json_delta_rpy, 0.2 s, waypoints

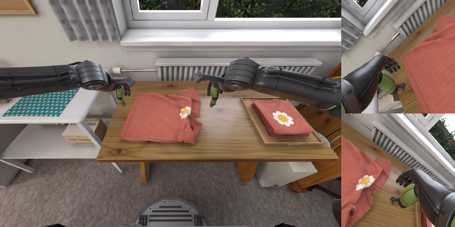R 510 -171 138, 6 0 -100, 99 -8 6, 46, tips 15 16 125, 21 77 125, 4 77 126, -13 78 122, -28 80 109. L 539 202 113, 6 1 -100, -100 8 -6, 46, tips 15 -17 124, 21 -78 125, 4 -78 125, -12 -78 122, -28 -80 109. Base. Head 0 49. Camera 101 0 512, 66 0 -75, 0 -100 0

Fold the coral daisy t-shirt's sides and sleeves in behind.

{"right": {"position": {"x": 24.9, "y": 0.0, "z": -8.2}, "rotation": {"roll": 0.0, "pitch": 0.6, "yaw": -6.0}, "grip": 0.49, "thumb": {"thumb_x": 0.0, "thumb_y": -0.7, "thumb_z": 0.2}, "index": {"index_x": -0.1, "index_y": 0.8, "index_z": -0.1}, "middle": {"middle_x": 0.0, "middle_y": 0.1, "middle_z": 0.0}, "ring": {"ring_x": 0.0, "ring_y": -0.6, "ring_z": -0.6}, "little": {"little_x": 0.4, "little_y": -0.6, "little_z": 0.3}}, "left": {"position": {"x": 31.9, "y": -6.0, "z": -7.3}, "rotation": {"roll": -0.5, "pitch": 0.6, "yaw": 0.5}, "thumb": {"thumb_x": -0.1, "thumb_y": -0.1, "thumb_z": 0.0}, "index": {"index_x": 0.0, "index_y": -0.1, "index_z": 0.0}, "middle": {"middle_x": -0.3, "middle_y": -0.2, "middle_z": -0.4}, "ring": {"ring_x": -0.8, "ring_y": 0.1, "ring_z": 0.0}, "little": {"little_x": -0.4, "little_y": 0.7, "little_z": 0.2}}, "base": {"forward": 0.0, "left": 0.1, "turn_left": 0.0}}
